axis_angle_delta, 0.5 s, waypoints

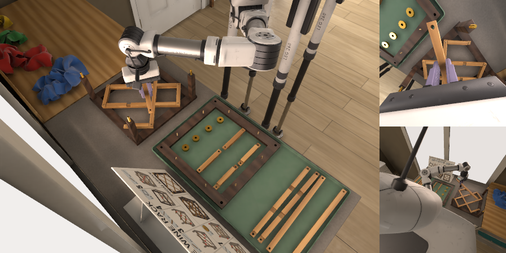R 722 -41 200, 0 1 -100, 87 -49 0, 15. Base. Camera 1024 527 934, -35 -41 -84, -72 70 -4

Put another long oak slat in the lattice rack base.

position: 3.3 -11.0 -2.8; rotation: -0.02 -0.01 -1.00 15.3; gripper: 0.0
